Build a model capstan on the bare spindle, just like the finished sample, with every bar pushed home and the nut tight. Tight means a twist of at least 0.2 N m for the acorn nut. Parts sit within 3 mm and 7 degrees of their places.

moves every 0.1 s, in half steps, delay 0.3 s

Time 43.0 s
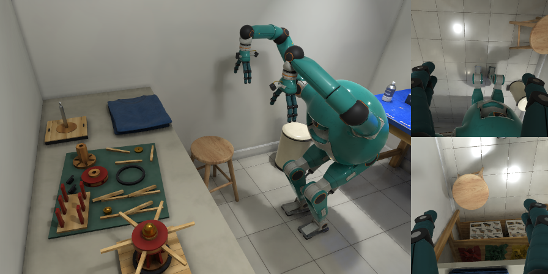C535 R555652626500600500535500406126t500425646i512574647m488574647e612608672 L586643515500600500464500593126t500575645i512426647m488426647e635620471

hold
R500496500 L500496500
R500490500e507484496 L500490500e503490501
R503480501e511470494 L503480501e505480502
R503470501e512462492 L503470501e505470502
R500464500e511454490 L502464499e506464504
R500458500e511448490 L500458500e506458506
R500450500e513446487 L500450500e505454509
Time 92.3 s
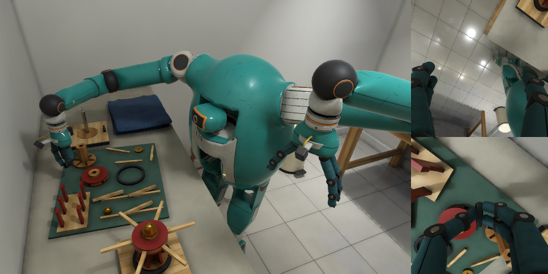C535 R377671455496600501424496565003t500490644i512510646m488509646e406621524 L556605366500600500425500566126t500575645i512426647m488426647e626570380

R457500603501598497500
R457502603503596497500
R457502603501596497500
R455506604504598499500
R457514603504596499500
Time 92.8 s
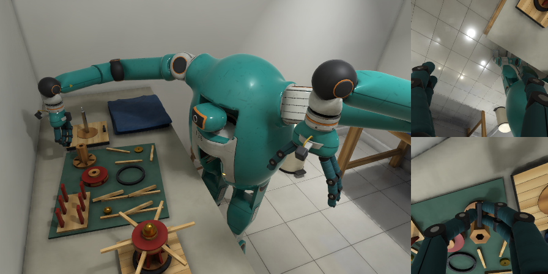C535 R365669484500600501507499600003t500490644i512510646m488509646e410617543 L556605367500600500425500566126t500575645i512426647m488426647e626569380

R459534596504590499500
R465558584504578499500
R477556556504554499500
R490530527502524499500
hold
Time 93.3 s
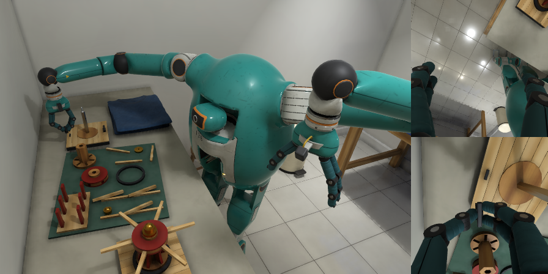C535 R353673512504600502583496556003t500490644i512510646m488509646e414614552 L556605366500600500425500566126t500575645i512426647m488426647e626569380

hold
hold
hold
hold
hold
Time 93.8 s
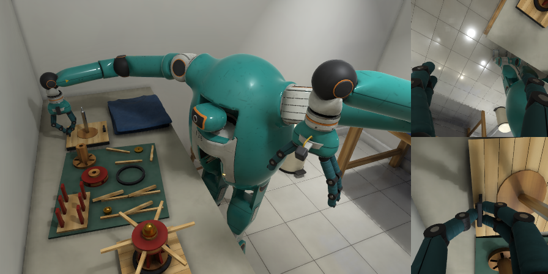C535 R350681520505600502594495534003t500490644i512510646m488509646e414616552 L556605366500600500425500566126t500575645i512426647m488426647e626569380

R499510511502502493500
R499520522504504486500
R499518517502504489500
R499510504
R500508500
R502510499
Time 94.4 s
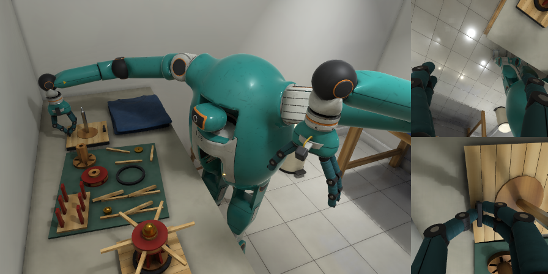C535 R350683523511599504594488532003t500490644i512510646m488509646e413618549 L556605366500600500425500566126t500575645i512426647m488426647e626569380

R500512500
R500512500
hold
hold
hold
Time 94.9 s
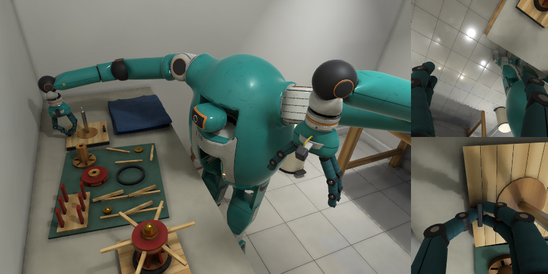C535 R350686523512599504594488532003t500490644i512510646m488510646e413619548 L556605366500600500425500566126t500575645i512426647m488426647e626569380

Rt500505498i500496499m500495499
Rt500501500i500499500m500499500
Rt500498500i500501500m500501500
Rt500497500i500503500m500503500
Rt500497500
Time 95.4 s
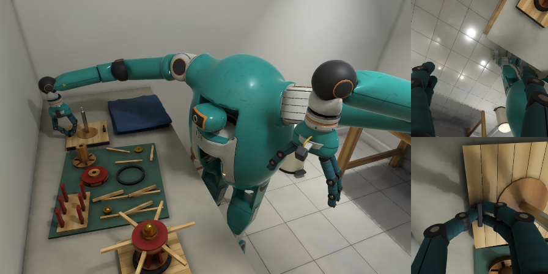C535 R350686523512599504594488532004t500490644i512511646m488510646e413619548 L556605366500600500425500566126t500575645i512426647m488426647e626569380

Ri500503500
R500502500i500501500
Rt500499500
R500478500
R500440500e499478511
R500410500i500501500m500502500
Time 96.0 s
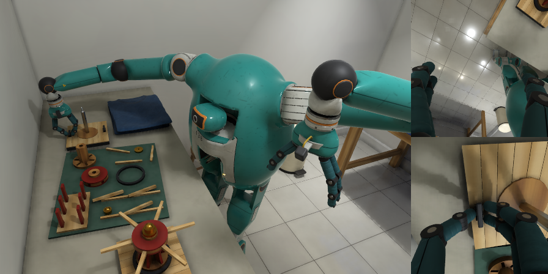C535 R350687523512599504594487532011t500486645i512514646m488513647e413620548 L556605366500600500425500566126t500575645i512426647m488426647e626569380

R501398502t500499500
R500392500t500498501i500502500m500502500
R500394500499500498500
R500418500m500501500
R500464500
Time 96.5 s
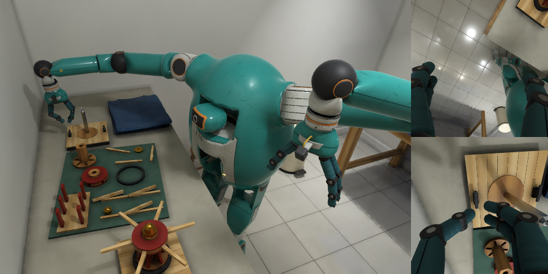C535 R350666523511599504594488532013t500485645i512515646m488515647e412612550 L556605366500600500425500566126t500575645i512426647m488426647e626569380

hold
hold
hold
Rt500497501i500503501m500503501
Rt500483505i500517505m500517504
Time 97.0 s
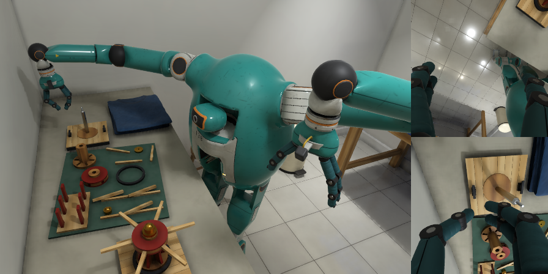C535 R350653523512599504594487532015t500483646i512516646m488516647e411604550 L556605366500600500425500566126t500575645i512426647m488426647e626569380

Rt500462505i500537505m500537505
Rt500453501i500546501m500550500
Rt500459496i500543496m500540497
Rt500475495i500528495m500528495
Rt500485495m500513496
hold
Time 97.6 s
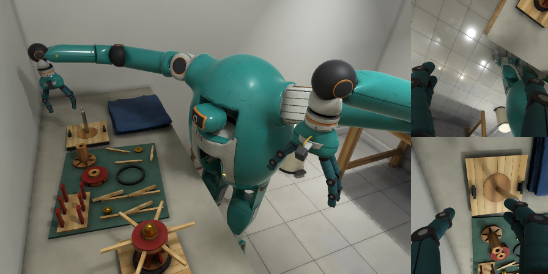C535 R350653523512599504594487532092t500445651i512553651m488555651e411604550 L556605366500600500425500566126t500575645i512426647m488426647e626569380

Rt500496499i500502499
Rt500499500
R513504477498484501500t500512501i500492500m500492500
R536514433494458502500t500513500i500488500m500488500e503498509
R556520405492440503500t500511500i500489500m500488500
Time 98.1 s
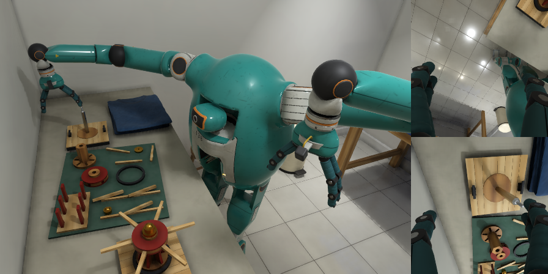C535 R350653523512599504594487532126t500424645i512574647m488573647e411604550 L556605366500600500425500566126t500575645i512426647m488426647e626569380

R567520399492434501500t500508499i500490499m500489499
R570518402492434501500t500507500i500490500m500489500
R574516407492436501500t500506500i500489500m500488500
R582516411492434501500t500506500i500489500m500488500
R587514415492434501500t500506499i500489499m500488496
